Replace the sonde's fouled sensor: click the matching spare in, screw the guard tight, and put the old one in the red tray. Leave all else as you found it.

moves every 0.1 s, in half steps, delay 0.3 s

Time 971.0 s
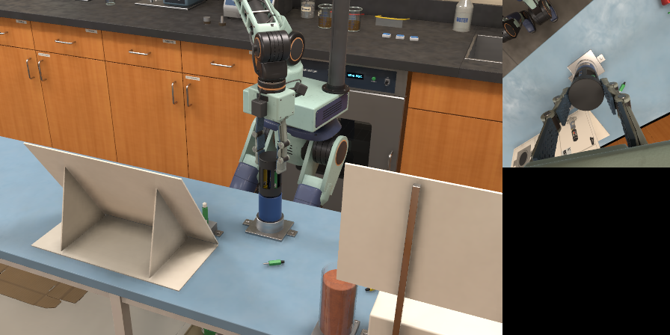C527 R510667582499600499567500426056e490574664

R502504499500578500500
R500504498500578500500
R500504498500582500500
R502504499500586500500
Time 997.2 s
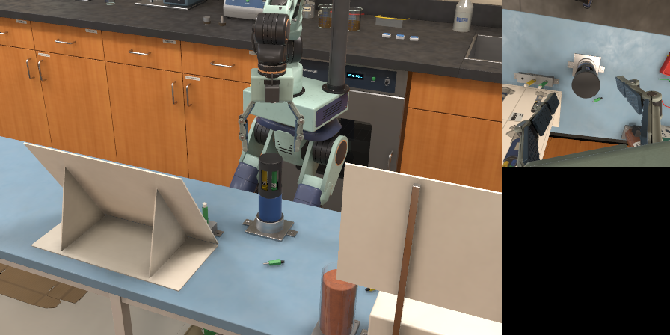C527 R510656582500600499600500498110e529566665

R504440526502500500513
R503444528
R504452526500500500506
R503462521
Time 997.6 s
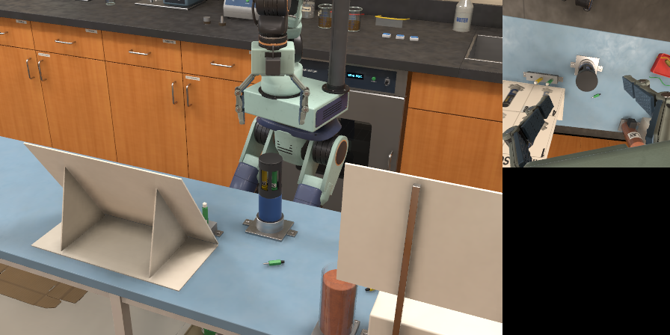C527 R510641586500600499600500498128e528562671

R502470515
R500484506
hold
R500500500
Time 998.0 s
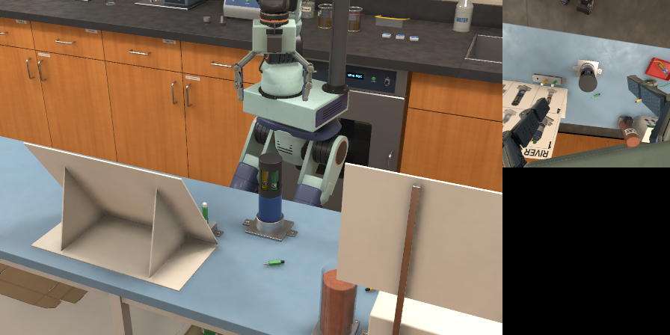C527 R511631591500600499600500498138e528558677

hold
hold
hold
hold
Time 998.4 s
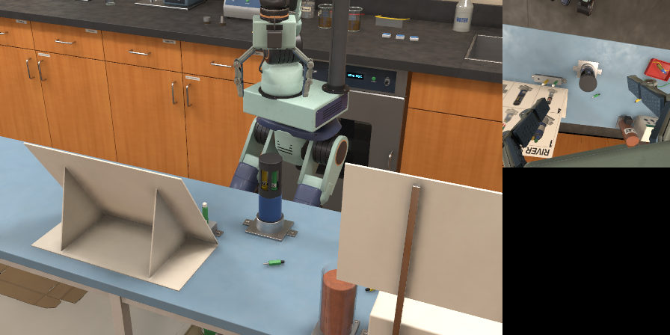C527 R511630592500600499600500498138e528558678

hold
hold
hold
hold
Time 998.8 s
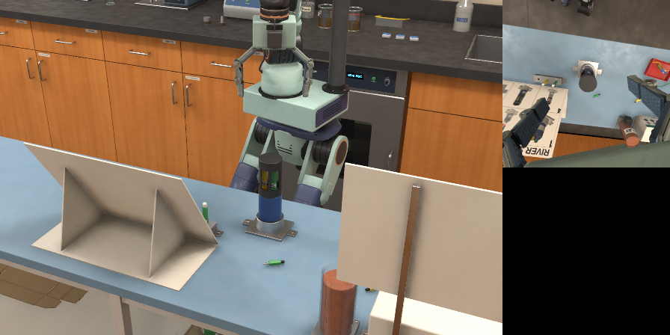C527 R511630592500600499600500498138e528558678

done
